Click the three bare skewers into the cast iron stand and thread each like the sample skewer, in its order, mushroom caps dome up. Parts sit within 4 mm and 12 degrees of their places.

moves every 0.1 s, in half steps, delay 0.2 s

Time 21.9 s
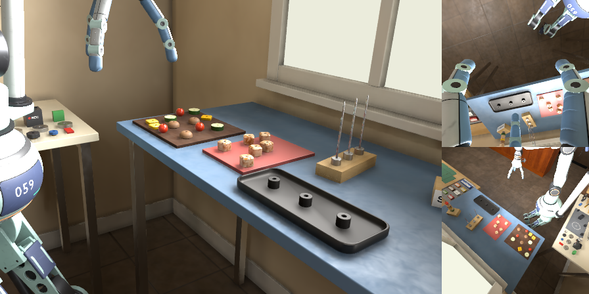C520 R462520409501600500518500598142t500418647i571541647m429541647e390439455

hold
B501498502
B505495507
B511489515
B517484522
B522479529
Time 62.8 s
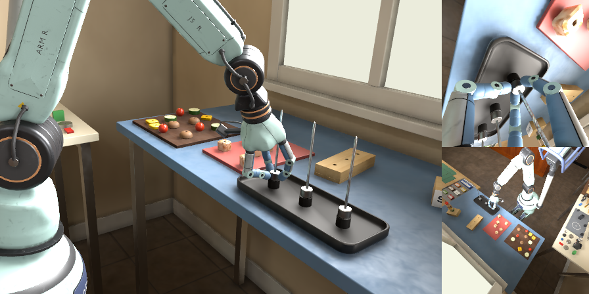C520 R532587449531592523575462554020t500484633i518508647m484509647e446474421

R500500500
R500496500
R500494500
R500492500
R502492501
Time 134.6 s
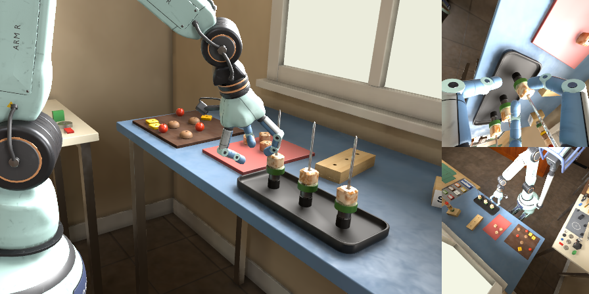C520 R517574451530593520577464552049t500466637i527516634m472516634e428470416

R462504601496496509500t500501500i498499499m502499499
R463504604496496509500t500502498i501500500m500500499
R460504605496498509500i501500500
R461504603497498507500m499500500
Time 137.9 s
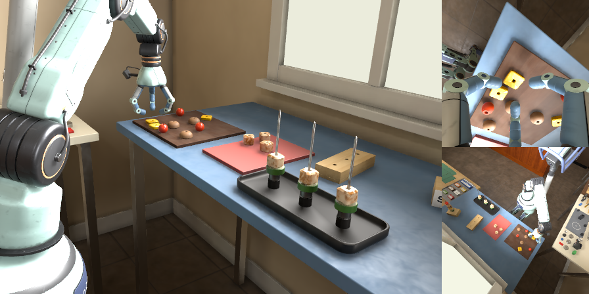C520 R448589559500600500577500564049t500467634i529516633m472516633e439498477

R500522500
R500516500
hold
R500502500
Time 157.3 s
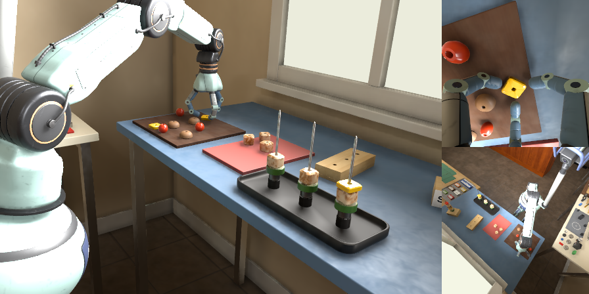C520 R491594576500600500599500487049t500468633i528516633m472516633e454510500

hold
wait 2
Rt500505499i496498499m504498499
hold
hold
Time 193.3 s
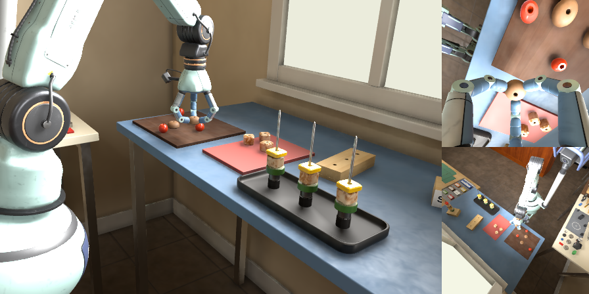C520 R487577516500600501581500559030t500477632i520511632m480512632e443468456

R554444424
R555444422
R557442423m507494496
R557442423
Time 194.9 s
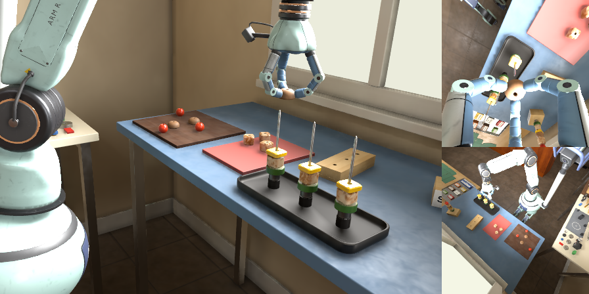C520 R537544446500600500580500560030t500477632i520511632m480511632e450467438

R565502412
R565502412
R564502413
R554506424500502500500
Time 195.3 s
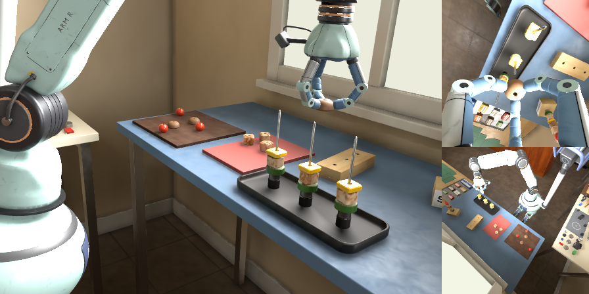C520 R553544424500600500580500560030t500477632i520511632m480511632e467476431

R541510442
R528510460
R517508479
R507504490
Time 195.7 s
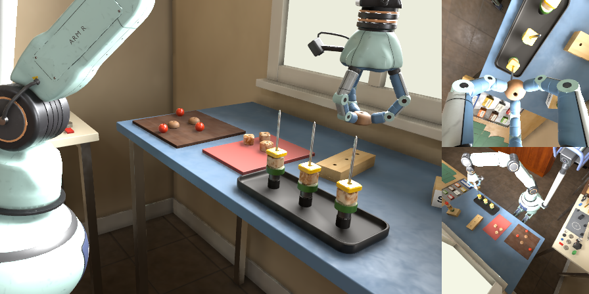C520 R562545412499600500581500559030t500477632i520511632m480511632e476483425

hold
hold
hold
hold
R488508506t500505498m507494495
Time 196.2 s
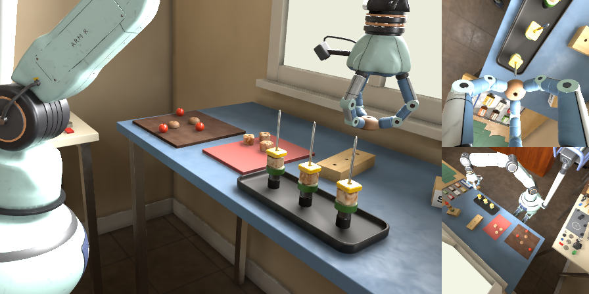C520 R564546410500600500581500559030t500477632i520511632m480511632e478486424

R477516511
R482518509
R492518503
R500520500
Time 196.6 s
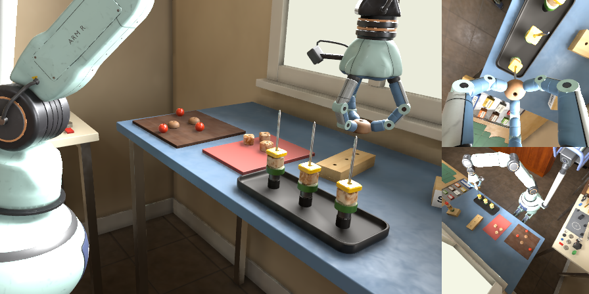C520 R561548411500600500581500559030t500476632i520511632m479511632e476483425

R500524500
R500536500
R500552500
R500566500
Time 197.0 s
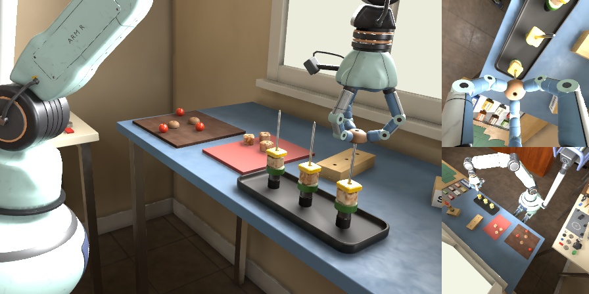C520 R560555411500600500581500559030t500476632i520511632m479510632e475483425

R500572500
R500558500i493496496
R498540499
R498522499
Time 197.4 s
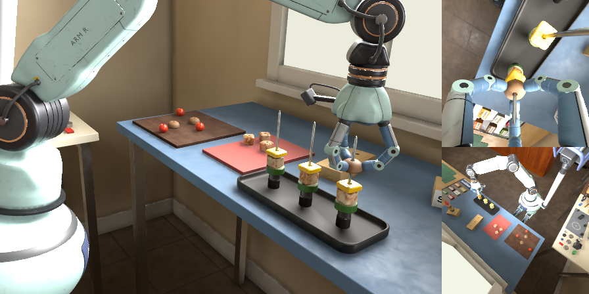C520 R560568411499600500581500559030t500476632i520511632m479510632e477485425

hold
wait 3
Rt500504498i495496497m505497497
Rt500501499i498499499m502499499
Rt500499500i501500500m499501500
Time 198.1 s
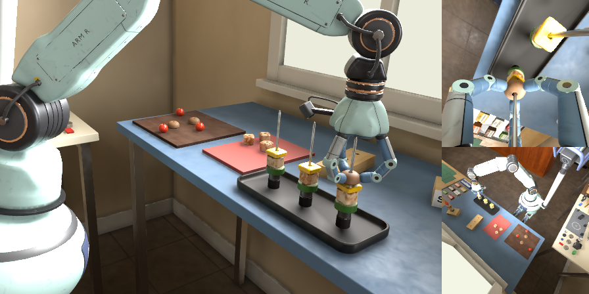C520 R560572411500600500581500559030t500476632i520511632m479510632e478486425

Rt500496500i503502500m497501500
Rt500494500i505503500m495503500
Rt500492501i508505501m493505501
Ri506504501
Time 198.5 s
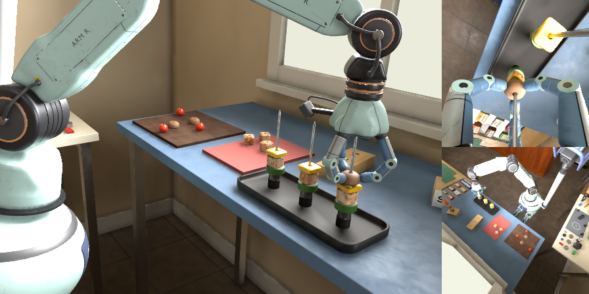C520 R560572411500600500581500559033t500475632i521511632m479511632e478485425

Rm497503501
hold
Rm499501501
hold
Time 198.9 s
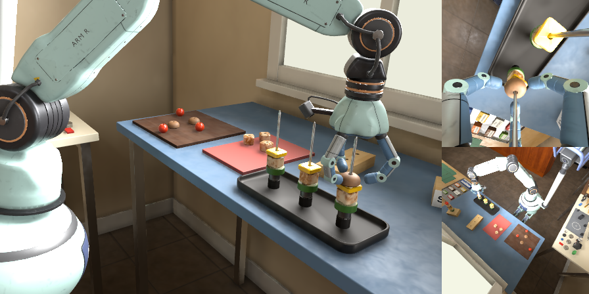C520 R560571411500600500581500559049t500467633i528516633m472516633e478485425

hold
R484478488
R463458480
R437460487
R417474506
R412488535
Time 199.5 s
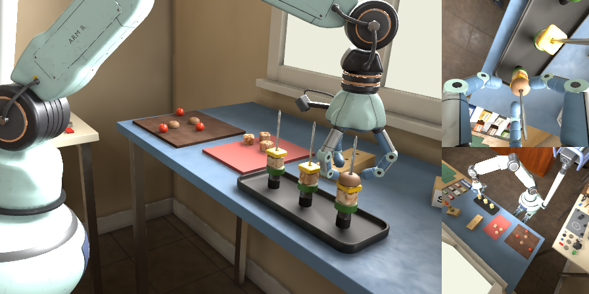C520 R557567409500600500581500559050t500467633i528516633m471516634e474482425

R415502561
R417508571
R419508572
R423508576
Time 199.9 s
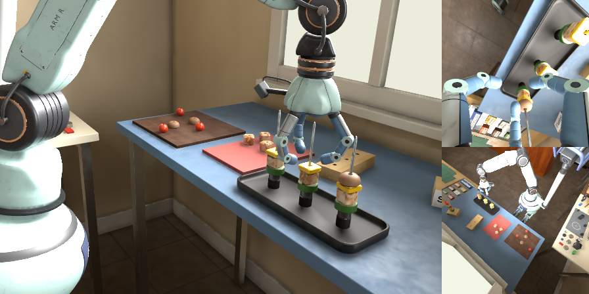C520 R536565418501600500581500559050t500467633i528516633m471516634e454468432

R427510582
R433510588
R441510589
R448510595
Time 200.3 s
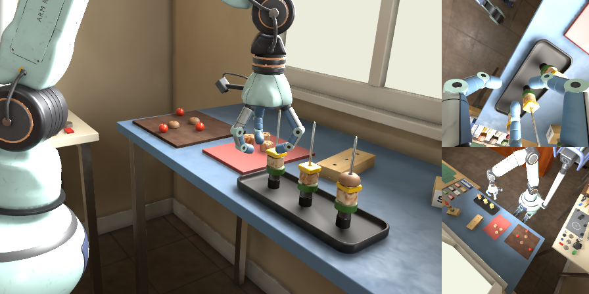C520 R519567435501600499581500559050t500467633i528516633m471516634e441463436

R452510599
R457510599
R458508600
R460510601
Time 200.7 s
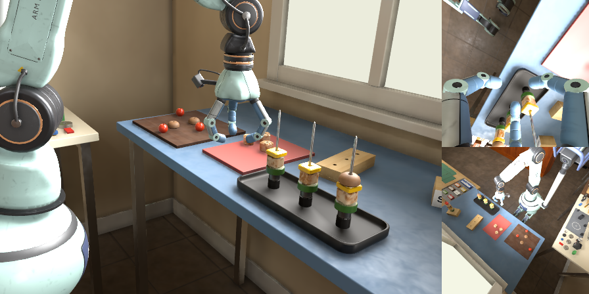C520 R508569455500600499581500559050t500467633i528516633m471516634e435462438

R459510602
R459510602
R459510602
R459510602
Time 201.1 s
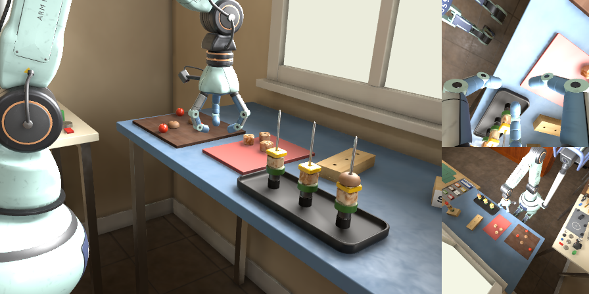C520 R498571477500600499581500559050t500467633i528516633m471516634e435462441

R460510601500498500500
R460510601
R457512602502500501500
R457510602
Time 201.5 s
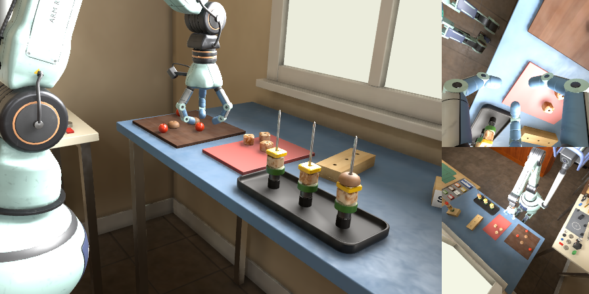C520 R490573497500600499581500559050t500467633i528516633m471516634e438464446

R459510602
R459512602
R459512602
R459510602
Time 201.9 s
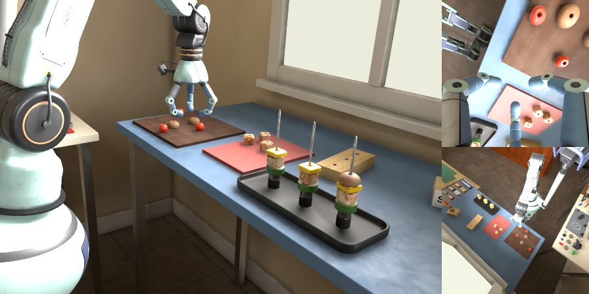C520 R480575519500600499581501559050t500467633i528516633m471516634e441467456

R460510601
R464512585
R470512567503500499500
R479508543
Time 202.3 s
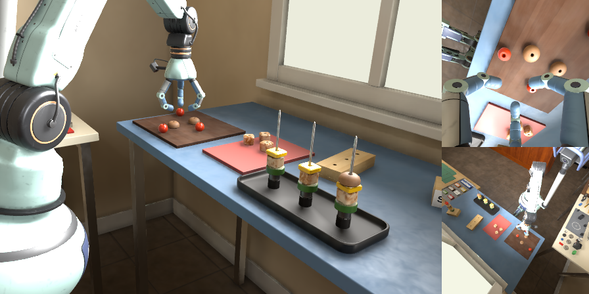C520 R471577541500600499581501559050t500467633i528516633m471516634e442474470

R486506524
R493504510
hold
hold
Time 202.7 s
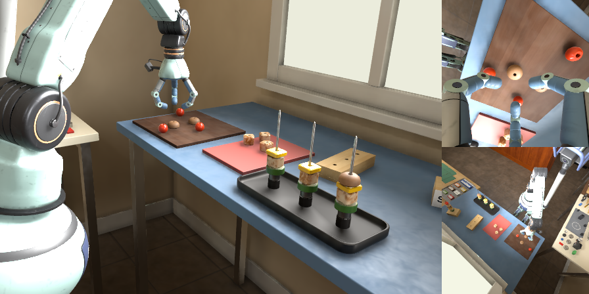C520 R466579551501600499581500559050t500467633i528516633m471516634e441478478

hold
hold
R500520500
R501540498
R501546498
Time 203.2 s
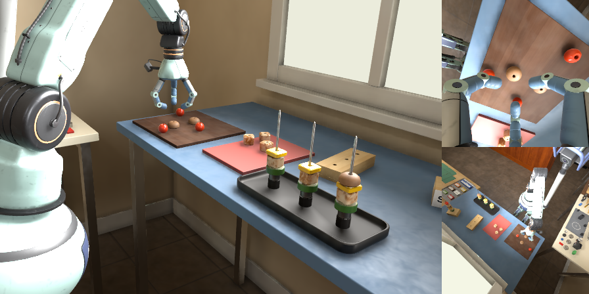C520 R466581551500600500581500559050t500467633i528516633m471516634e442478478

R501544498501502503500
R500538500
R500530500500500500500
R498522499
